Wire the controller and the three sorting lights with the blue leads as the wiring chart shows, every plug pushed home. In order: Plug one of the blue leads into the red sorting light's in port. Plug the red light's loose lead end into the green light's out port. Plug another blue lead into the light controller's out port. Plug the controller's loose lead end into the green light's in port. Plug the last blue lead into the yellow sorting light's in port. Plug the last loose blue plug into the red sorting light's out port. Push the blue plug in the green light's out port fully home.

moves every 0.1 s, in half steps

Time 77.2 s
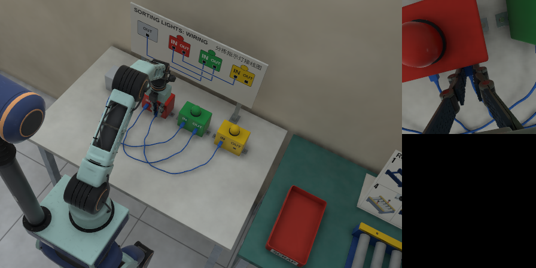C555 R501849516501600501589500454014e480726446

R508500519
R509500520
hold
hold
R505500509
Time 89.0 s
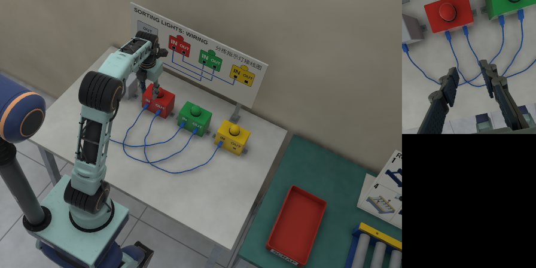C555 R492796500505599509589499454041e466698413

done
